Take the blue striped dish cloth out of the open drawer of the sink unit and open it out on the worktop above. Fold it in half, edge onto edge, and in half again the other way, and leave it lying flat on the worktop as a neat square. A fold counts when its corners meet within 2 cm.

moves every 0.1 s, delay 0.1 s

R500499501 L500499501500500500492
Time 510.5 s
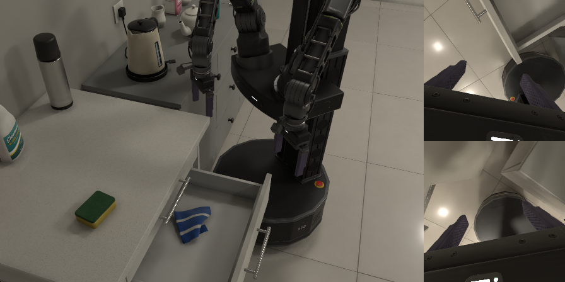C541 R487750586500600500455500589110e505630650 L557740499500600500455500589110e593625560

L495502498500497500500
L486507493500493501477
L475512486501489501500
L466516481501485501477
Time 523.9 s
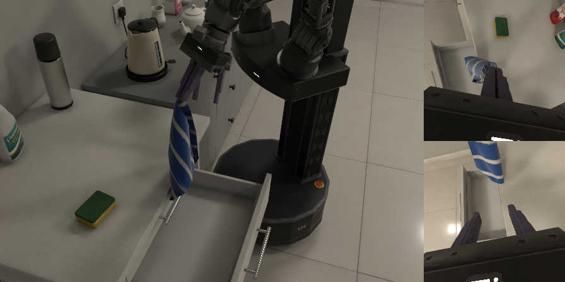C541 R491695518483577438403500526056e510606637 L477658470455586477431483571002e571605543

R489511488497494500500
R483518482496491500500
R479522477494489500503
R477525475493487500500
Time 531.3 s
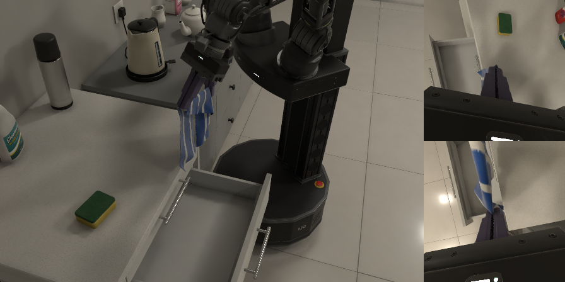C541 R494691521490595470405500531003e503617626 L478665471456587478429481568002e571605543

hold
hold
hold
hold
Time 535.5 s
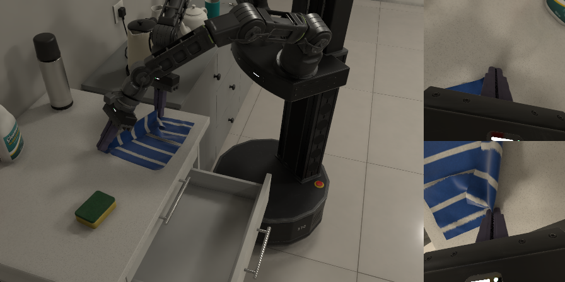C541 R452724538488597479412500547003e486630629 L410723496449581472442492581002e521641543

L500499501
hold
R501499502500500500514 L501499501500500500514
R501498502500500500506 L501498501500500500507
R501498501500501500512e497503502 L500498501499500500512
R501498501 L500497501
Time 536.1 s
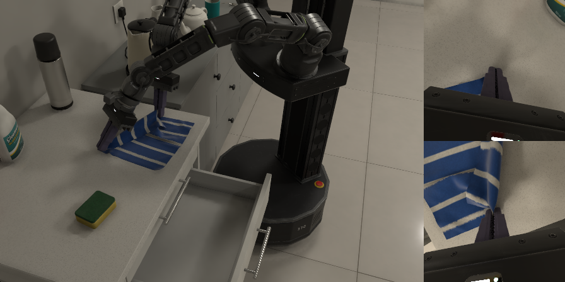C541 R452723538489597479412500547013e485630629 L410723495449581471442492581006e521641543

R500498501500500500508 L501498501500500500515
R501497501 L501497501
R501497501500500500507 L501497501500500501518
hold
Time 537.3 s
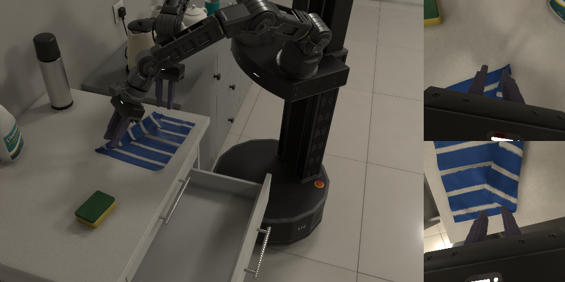C541 R459714538493598483404497528028e487628629 L423713491455586475446496584028e529632539

R520495498505484500500 L530493486502503492500
R520497498505484500500 L529495486503504493500
R520500497504484500500 L529499486503505492500
R519503496504484501500 L529502486504505492500
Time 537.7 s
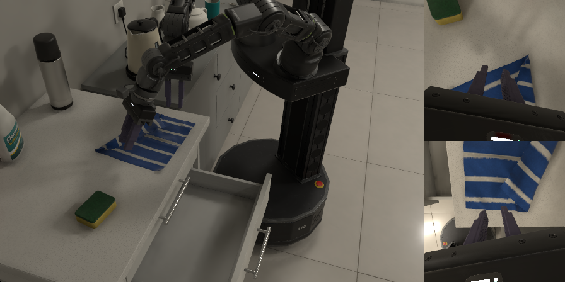C541 R468713537496599489400496503028e489629626 L435712484464591481451498587028e534631535

R519506496504483502500 L528506487505504493500
R518509495504483502500 L528510487505505493500
R517511494504484502500 L527512488506505493500
R517513494504485502500 L526513489506505493500
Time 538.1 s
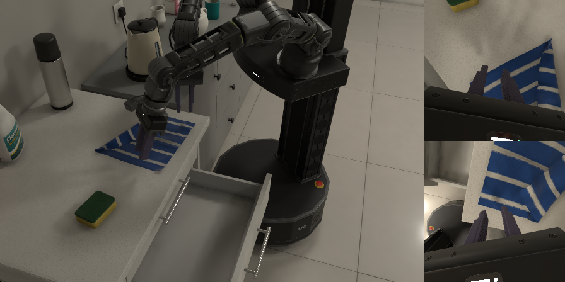C541 R476717534495600495403494478028e492633620 L448716478472596491457496590028e537636529

R515511495503487502500 L523512490505505494500
R511508497502490501500 L518509494504503495500
R506504499501494501500 L511504497502502497500
R503501500
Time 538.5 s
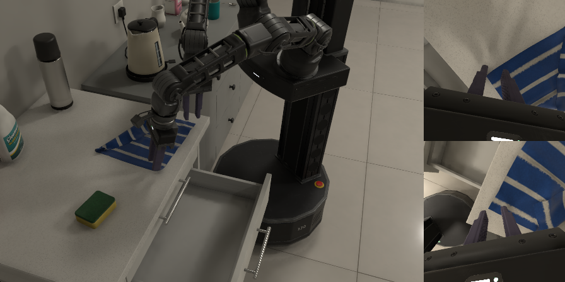C541 R480721532494600497408493463028e494636616 L455720474479598499462493592028e537642526

hold
hold
hold
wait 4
R501505502 L502505502
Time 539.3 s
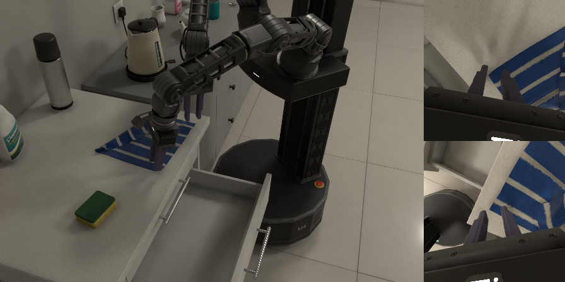C541 R481721531494600497408493462028e495636616 L455720474479598499462493592028e537642526

R501511501500499500500 L502511502501499499500
R501513501 L502512502
R500511501 L502511502
R501507501 L502507501
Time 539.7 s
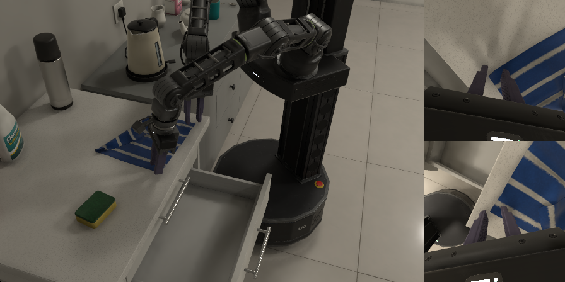C541 R481725531494600498408493462028e494638615 L456725474480598499461493592028e536644526

R501504501500499500493 L502503501500500500493
hold
R500502501500499500486 L501502501500499500486
R499502501
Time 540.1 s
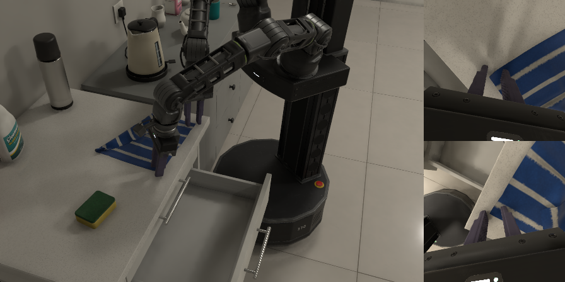C541 R481727532494600498408494461020e494638615 L456726474480598499461493592023e536644526

R498502501499501501492 L500501504500501500490
hold
R500502502500499500500 L500501503500499500495
R501502502500499500495 L500501502501499500500
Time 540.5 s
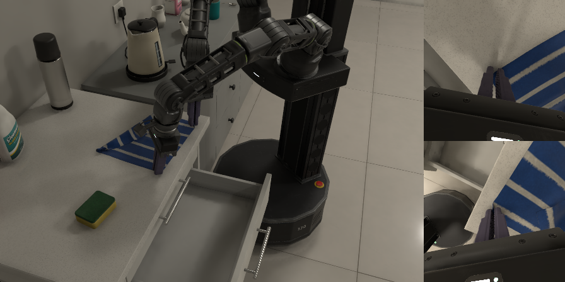C541 R481727531494600497408493461005e494638615 L456726474480598499461493592008e536644526

R501502502500501500500 L501501500500501500500
R501501503 L501500500
R501499503 L501498500
R502489503 L502488500
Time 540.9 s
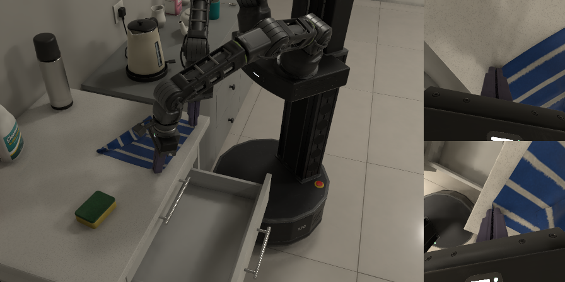C541 R480727531493600496408492461002e494638615 L456726475480598500462492592002e536644526

R503476502500500500500 L503476500499499500500
R506464501498499503500 L507463501498498501500
R509457501496498505500 L512456502497498502500
R510454500495497505500 L515453501496498503500
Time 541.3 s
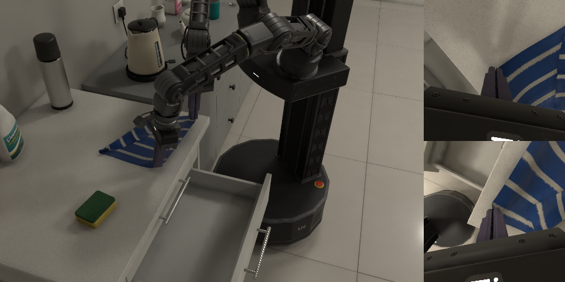C541 R482715531491599494409489460002e496629619 L458715475479598498460494591002e541634527

R510453499495497505500e507479513 L515453501496497502500
R510454499495498506500 L516454501496497502500
R510455499495498506500 L516455502496498503500
R511454498494498506500 L517454501496498504500
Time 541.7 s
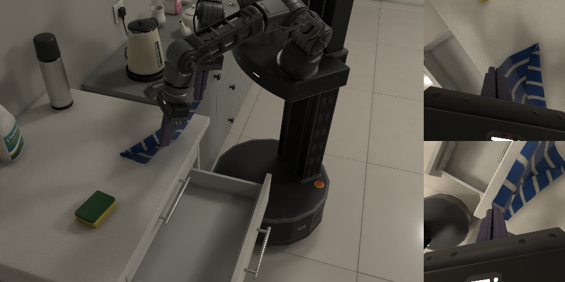C541 R486695530483597486412478458002e500619625 L465695474475596490456498590002e551620532

R512454499494498506500 L517454501496499504500
R512455499494499507500 L517455501496499505500
R512456499494500507500 L517456501497499506500
R512456498494500507500e520485508 L517456501497500507500
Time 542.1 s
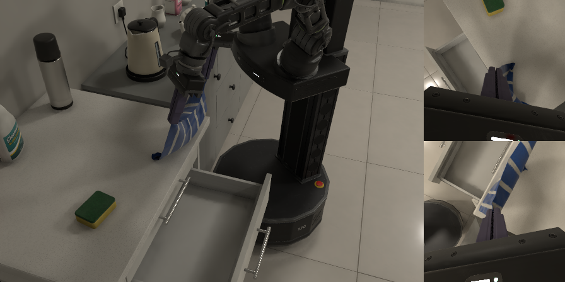C541 R491675529474594476415466459002e507611631 L472675475468593484455500589002e562610538

R512458498495499506500e520487506 L516458501496500507500
R510466499496500505500e516490504 L513465501497500506500
R506476500497500504500e514492503 L509475501498500504500
R503487500498500503500e509496502 L505487501499500502500
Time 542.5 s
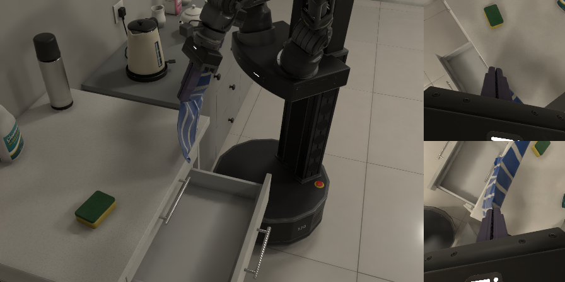C541 R496659528467589470419457461002e514606633 L478659474459589479455500589002e571604543

hold
hold
hold
R501499502
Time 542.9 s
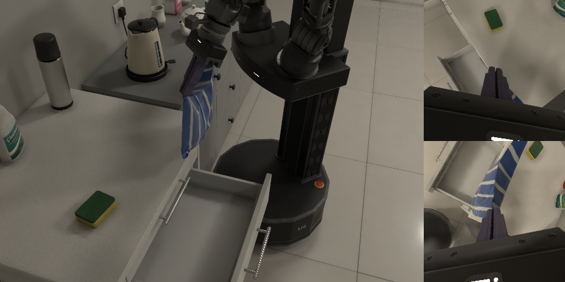C541 R496657528465588469419455462002e515606633 L479657474458589479455500589002e572604543

hold
hold
hold
hold
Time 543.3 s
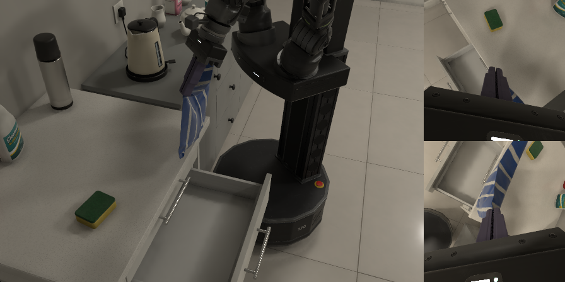C541 R497657528465588469419455462002e515606633 L479657474459589479455500589002e572604543

hold
hold
hold
hold
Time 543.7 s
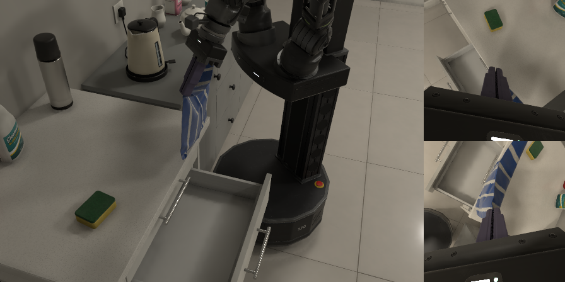C541 R497657528465588469419455462002e515606633 L479657474459589479455500589002e572604543

hold
hold
hold
hold
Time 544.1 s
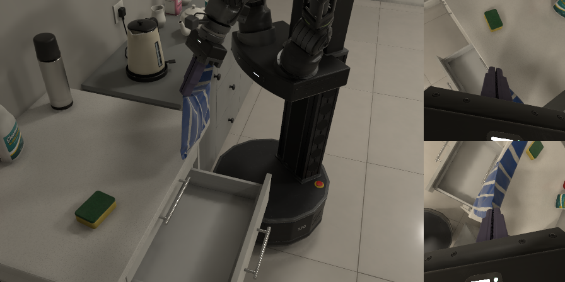C541 R497657528465588469419455462002e515606633 L479657474459589479455500589002e572604543

hold
hold
hold
hold
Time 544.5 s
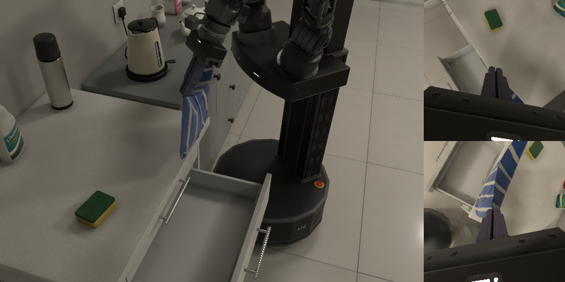C541 R497657528465588469419455462002e515606633 L479657474459589479455500589002e572604543

hold
hold
hold
hold
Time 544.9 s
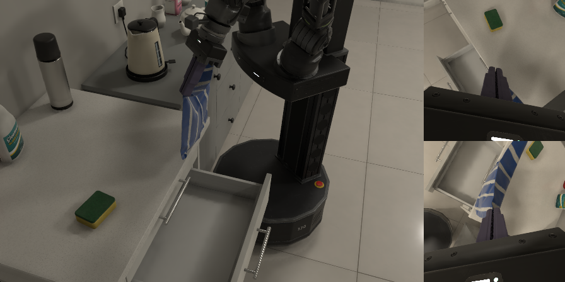C541 R497657528465588469419455462002e515606633 L479657474459589479455500589002e572604543

hold
hold
R502510501 L502510501
R503522501 L503522500
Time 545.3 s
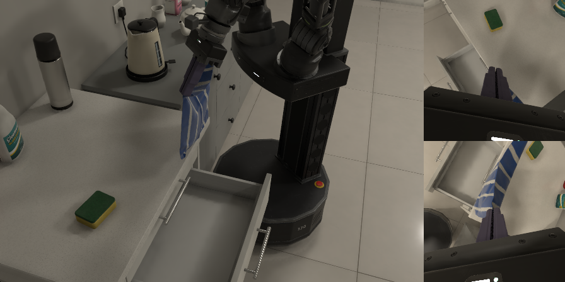C541 R497657528465588469419455462002e515606633 L479657474458589479455500589002e572604543

R503533500 L503533500
R503540501 L503540501
R499543503500500499500 L498543502500500501500
R493542505 L492542504
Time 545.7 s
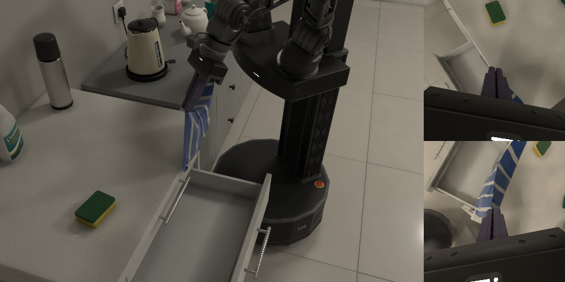C541 R498674527465588469419455462002e514607633 L480674474458589479455500589002e573605542

R485541507501500499500 L486540506501500502500e492510488
R480539508502500498500 L481538509e489512487
R477537509503500498500 L477536510501501502500
R474535511503500498500 L473534511501501503500
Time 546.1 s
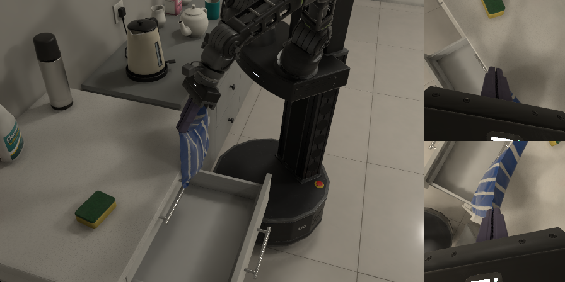C541 R490692530467590471418458461002e508610631 L473692476457588481455497589002e567610537

R472533512502500498500 L472533511
R471531512502500498500 L471531512500500502500
R469529512503501498500 L469528512501500503500
R467526513503501498500 L467525512
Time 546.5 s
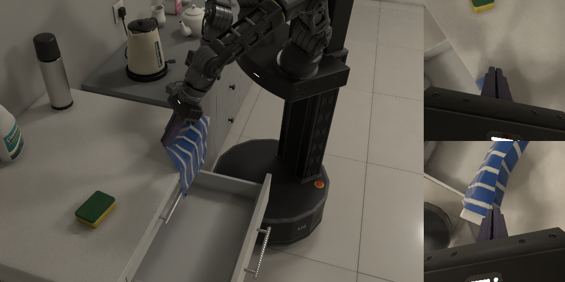C541 R477707534470592476417462459002e501615630 L460707480454587482456494590002e558617532

R464522514502500498500 L464522514500500502500
R462518515502500498500 L462517515499501502500
R460513515502500498500 L461513515499500502500
R459510515502500498500 L460510515499500502500
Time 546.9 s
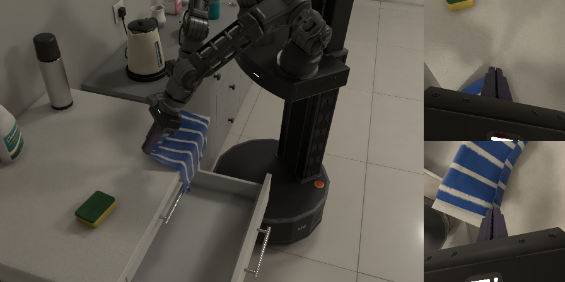C541 R461716540473594480415467458002e492621631 L443716486451586483457493590002e544625532

R459509516501500498500 L459508516499500502500
R459509516501500498500 L459508516
R460508515502500498500 L460507515499500502500
R462507514502500498500 L462507514
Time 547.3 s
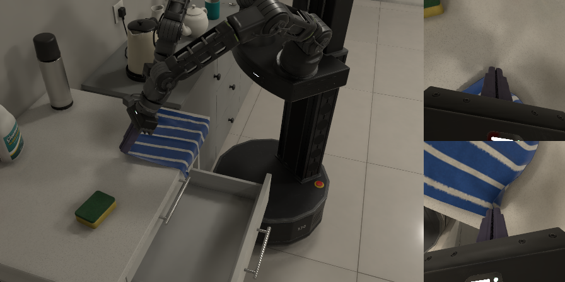C541 R442721546477596482414471457002e484627633 L425721492450585483457493590002e531635536

R470506512501500498500 L469505512
R479504509 L478503509
R490501505500500500500 L490501505
L498499502
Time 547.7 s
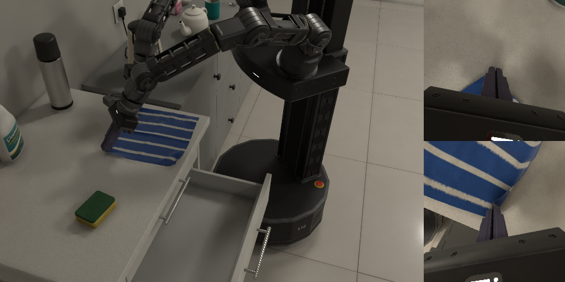C541 R431723549479596484414474457002e480632634 L413724496449584482457493590002e524643539

R501499501
L501499501500500501500
hold
hold
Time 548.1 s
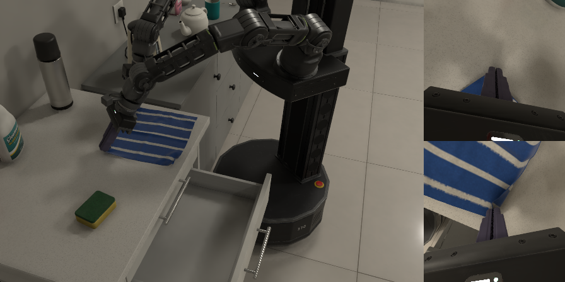C541 R430724550479596484414474457002e480632634 L412724496448584482457492590002e523643539

hold
hold
R501499500
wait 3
R503487500500500501500 L503487500502500500500
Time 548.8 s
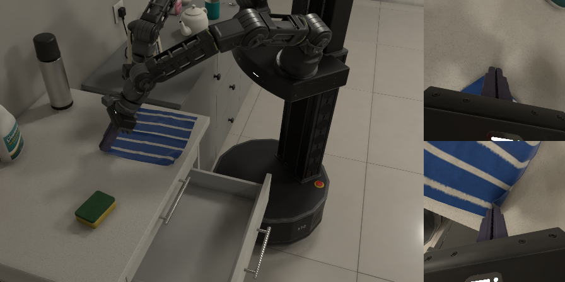C541 R430724550479596484414474457002e480633634 L412724496448584482457492590002e523643539

R506475500500500502500 L506474499504501499500
R512465499501500503500 L513464498505502498500
R517462497501501504500 L519462497507502498500
R525463495501501505500 L526463494508502498500
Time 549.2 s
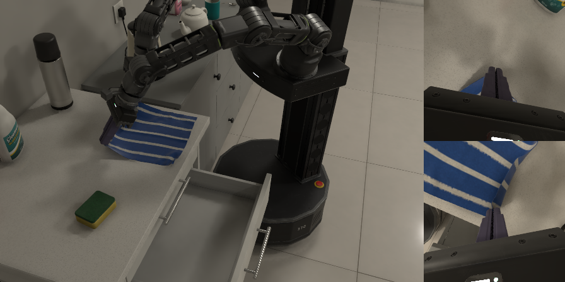C541 R433712549476596484415471457002e485625635 L416712495449586489458487590002e528639536

R531469494500501505500 L533468493508502498500
R536476492500500505500 L538476493507502498500
R539483491501500505500 L542483492507502498500
R541492491501500504500 L544492490508502498500
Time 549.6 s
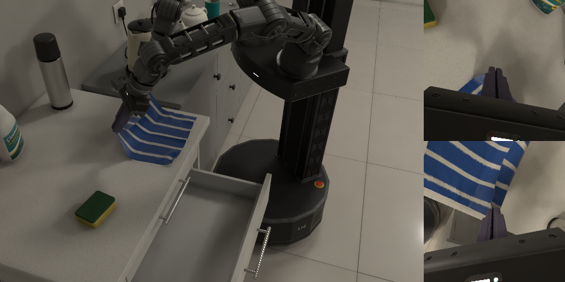C541 R445701546469594484416465458002e492618635 L428701492451587498460479589002e536632533

R542500491500500504500 L545500490508502498500
R541509491500501505500e516496490 L544510491508503498500
R539517492500501505500 L541517492508503498500
R534525493500500505500 L536525492508502497500
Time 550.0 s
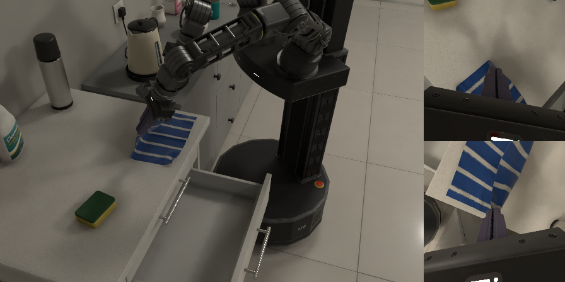C541 R466702541461591485419459458002e502614631 L449702487453588511463469587002e552628525

R528529494500500504500 L530530494508502497500
R521527496500500503500 L522528497506502498500
R513521499500500503500 L514520498504501499500
R507511501 L507510501
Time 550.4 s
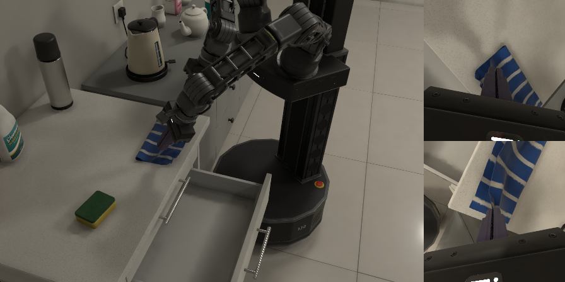C541 R477714538456589486421454458002e507616624 L461714484457587521464461585002e555633521

hold
hold
L500499501
hold
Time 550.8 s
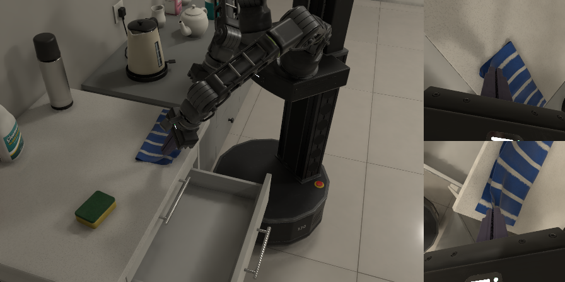C541 R478716538455588486422454458002e508616624 L462715484457587522464461585002e555633520

hold
hold
R502507501499500501500 L501507503502500500500
R504515501499500502500 L501515505503501499500
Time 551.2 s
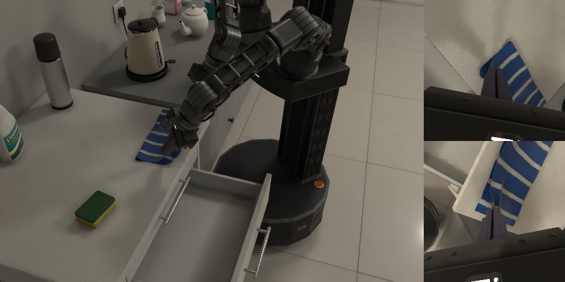C541 R478716538455588486422453458002e508616624 L462716484457587523464460584002e555633520

R505517502500500503500 L500518505503501499500
R505514502 L500515505503501500500
R503508502499500501500 L501508504502500500500
R502502501499500501500
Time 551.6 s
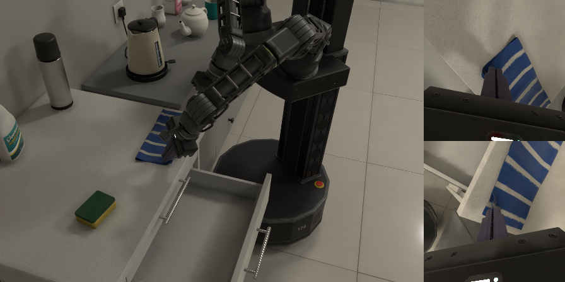C541 R479723539452587485423451459002e510618620 L462724486458587528464456583002e553639518

R501499501
hold
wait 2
R501498501500500500514 L500499501500500500507
R501498501500500500511 L500498501500500500511
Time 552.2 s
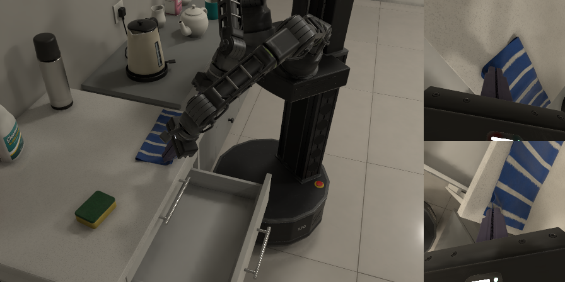C541 R480723539452587485423451459002e510618620 L462724486458587528464456583002e553639518

R500498502
R500498502500500500511 L501497502500500500516
R500497501 L501497502
R501497501500500500513 L500497501500500500507
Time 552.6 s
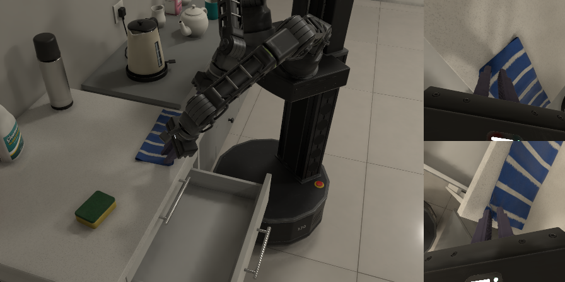C541 R480723539452587485423451459013e510618620 L462723486458587528464456583019e553638519

L500497501
R501497502 L501496502
R502489503 L503489500499501500500
R504481504499501499500 L504482499
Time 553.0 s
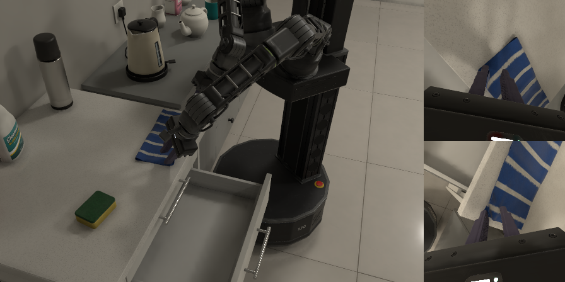C541 R480722539452587485423451459026e510617621 L462722486458587528464456583026e553638519

R502480507498503497500 L503483499497502499500
R499485510497505494500 L500488500495503499500
R497487511496507492500 L498493501494504498500
R495487513495508491500 L498495500493505497500
